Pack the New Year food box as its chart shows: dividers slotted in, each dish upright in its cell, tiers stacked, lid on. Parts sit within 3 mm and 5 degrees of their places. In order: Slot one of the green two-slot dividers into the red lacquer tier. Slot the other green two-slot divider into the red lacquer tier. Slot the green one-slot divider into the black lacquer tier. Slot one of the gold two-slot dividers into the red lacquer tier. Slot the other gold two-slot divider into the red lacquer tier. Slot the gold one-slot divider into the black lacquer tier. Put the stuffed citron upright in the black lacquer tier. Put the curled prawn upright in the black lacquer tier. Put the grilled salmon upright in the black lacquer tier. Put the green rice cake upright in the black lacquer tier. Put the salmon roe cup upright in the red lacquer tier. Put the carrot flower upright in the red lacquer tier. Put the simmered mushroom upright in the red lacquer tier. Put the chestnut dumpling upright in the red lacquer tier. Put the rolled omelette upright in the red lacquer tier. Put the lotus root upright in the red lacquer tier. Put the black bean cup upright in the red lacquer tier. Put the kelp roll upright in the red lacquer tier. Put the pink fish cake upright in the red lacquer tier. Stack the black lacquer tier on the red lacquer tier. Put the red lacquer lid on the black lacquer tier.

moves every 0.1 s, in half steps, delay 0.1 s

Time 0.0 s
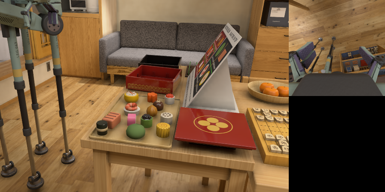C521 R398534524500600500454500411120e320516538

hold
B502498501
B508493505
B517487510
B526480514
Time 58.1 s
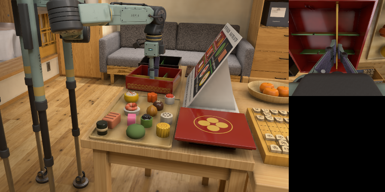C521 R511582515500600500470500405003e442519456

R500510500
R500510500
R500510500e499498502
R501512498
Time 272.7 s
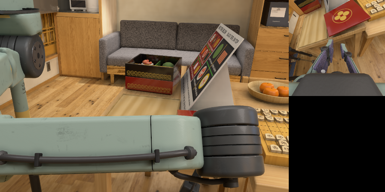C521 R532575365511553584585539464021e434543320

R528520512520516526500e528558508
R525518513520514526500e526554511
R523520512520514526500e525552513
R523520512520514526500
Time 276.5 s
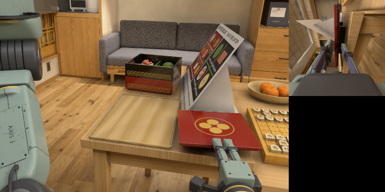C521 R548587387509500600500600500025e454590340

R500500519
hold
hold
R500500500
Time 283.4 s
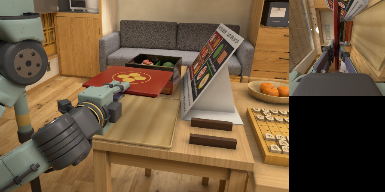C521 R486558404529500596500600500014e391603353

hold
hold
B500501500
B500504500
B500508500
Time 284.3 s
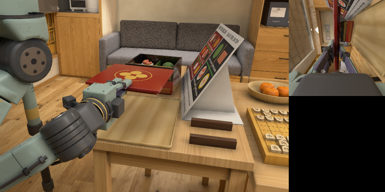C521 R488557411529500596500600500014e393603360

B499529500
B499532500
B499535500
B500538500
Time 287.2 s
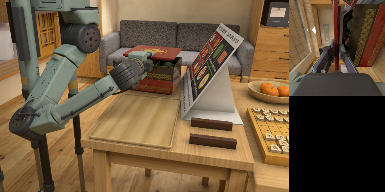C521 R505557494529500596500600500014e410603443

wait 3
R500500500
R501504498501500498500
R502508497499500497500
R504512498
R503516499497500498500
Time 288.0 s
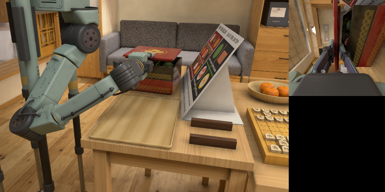C521 R506559494529500596501600499014e410604444

R500516500
R500514500499502497500
R500512500
R500510500501500498500
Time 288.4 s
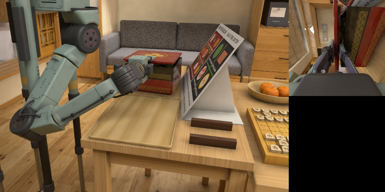C521 R506562494530502596502600497014e409605446

R500506500
R498504499
R497500501
R497500501
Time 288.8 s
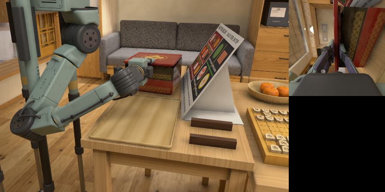C521 R506564494529502596503600497014e409605446

R497500501502500501500
R497502501502500504500
R500504500502500504500
R500506500502500504500
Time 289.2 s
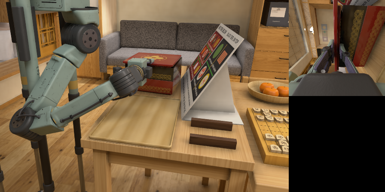C521 R505564494529502596501600497014e408605446

hold
hold
hold
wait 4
R500502500499500502515
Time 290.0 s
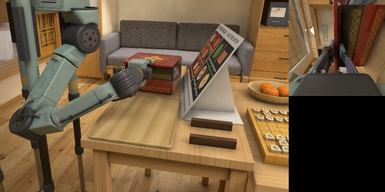C521 R505565494529502596499600498014e408605447

R500502500499500502512
hold
hold
hold
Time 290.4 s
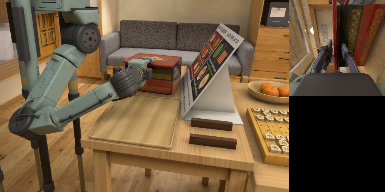C521 R505565494529502596499600498026e408605446

hold
R499500497
R498500492
R495500485
R492498474
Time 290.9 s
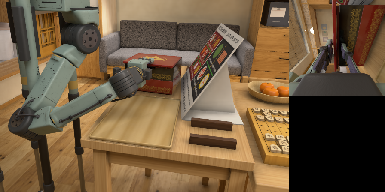C521 R505565492529502596499600498026e407605447

R492498467501500498500
R491498472
R493496480
R496494488503500499500
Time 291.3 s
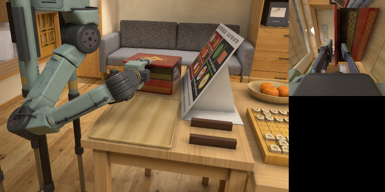C521 R503564487529502596499600498026e406604446

R499494495
R501496498
hold
hold
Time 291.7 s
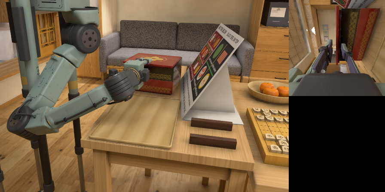C521 R503563486529501596500600500026e406604446

hold
R501498503500500500486
R501496503500500500474
R502496504
R502498504e499494495
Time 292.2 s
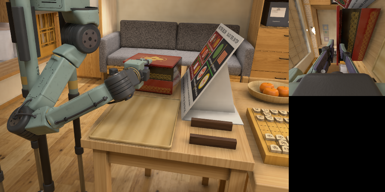C521 R503563486529501596500600500008e407604446

R501500505
R503500507
R504500509
R503500511
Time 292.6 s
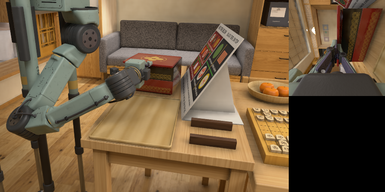C521 R504563488529501596500600500000e407604445

R503502511
R504502512
R503500514
R503500514
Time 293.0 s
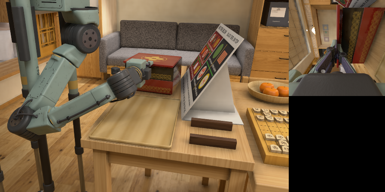C521 R504563490529501596500600500000e407604446

R504500512
R504500512
R503500514
R503498511
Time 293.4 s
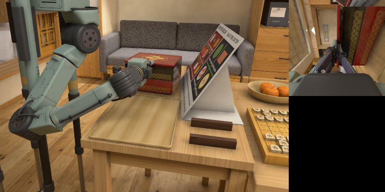C521 R505563493529500596500600500000e408605446

R502498508
R503498507
R503500507
R501500505
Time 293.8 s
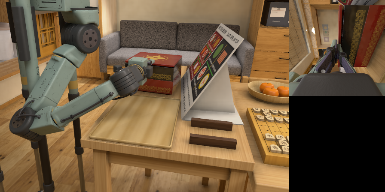C521 R506563495529501596500600499000e409605446

hold
hold
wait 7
R497500493
R496498484500500500515
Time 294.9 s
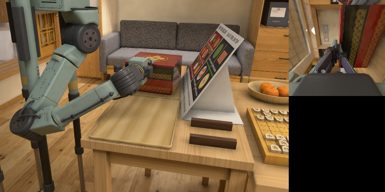C521 R506563495529501596500600500000e409605446

R491492472
R487488460500500500535
R483484450e491480483
R483480446500500500540
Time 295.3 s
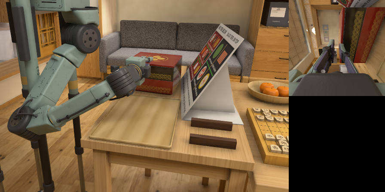C521 R503560486530501596500600499023e407603444

R480472439500500500532
R480470437500498500538
R481472438
R483474443500500500530e494472478
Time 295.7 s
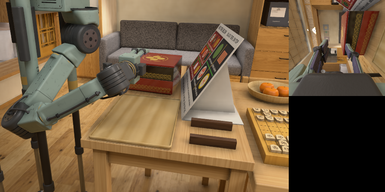C521 R499554473529501596500600499059e406598439

R487480455
R492488467
R496496484
hold
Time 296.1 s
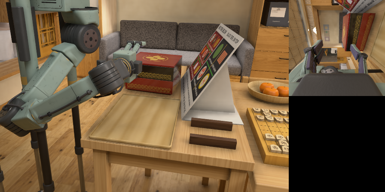C521 R496551465530501596500600499080e405594437

hold
hold
hold
hold
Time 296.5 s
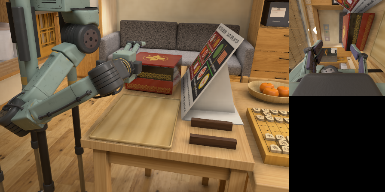C521 R496551465529501596500600499080e405594437

hold
hold
hold
hold
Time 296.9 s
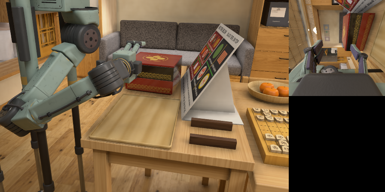C521 R496551465529501596500600499080e405594437

done
